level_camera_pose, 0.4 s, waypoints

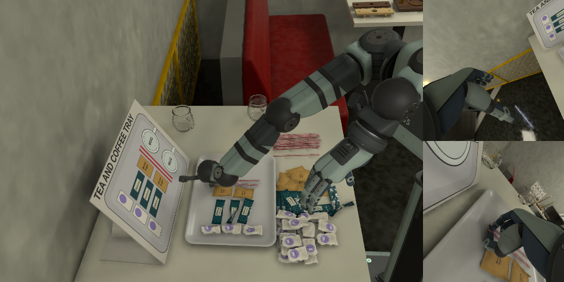R -72 1064 983, -4 100 7, 21 -6 98, 0, tips 15 30 90, 17 45 92, 5 37 55, -8 36 48. L 165 608 529, 0 100 0, 91 0 42, 81, tips 13 10 103, 18 -89 104, 3 -89 105, -11 -90 102. Base. Camera 1065, -5 66 75, 100 7 0
R482766496496600507521494598000t500500500i500500500m500500500r500500500 L541652382500600500591500542081t500500500i500500500m500500500r500500500 B500500500

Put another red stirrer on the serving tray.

R482766496497600507520494598003t500496500i500505500r500499501
